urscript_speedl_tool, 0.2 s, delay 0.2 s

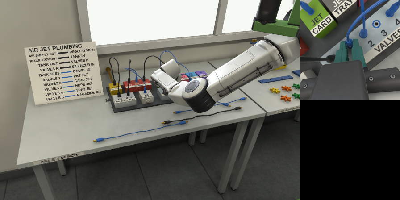R 139 686 1122, 13 78 62, 98 0 -21, 13. Base. Camera 755, 1 57 82, 100 -2 0

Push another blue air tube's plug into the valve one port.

speedl(in_tool([0.017, -0.001, -0.023, 0.00, 0.02, 0.00]), a=5)
rq_move(254)
set_base([0.000, 0.000, 0.00])
